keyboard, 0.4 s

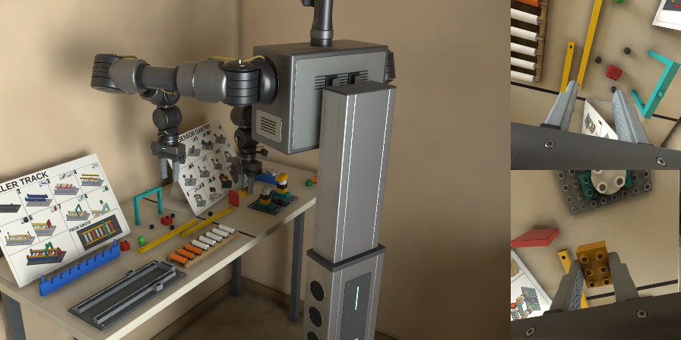R -23 754 1750, -1 100 1, 80 1 -60, 30. L -281 646 1606, 0 100 0, -84 0 55, 41. Base. Camera 855, 1 36 93, 100 -2 0

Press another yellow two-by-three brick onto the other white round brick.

R> d62 r19 w41 q3 x30
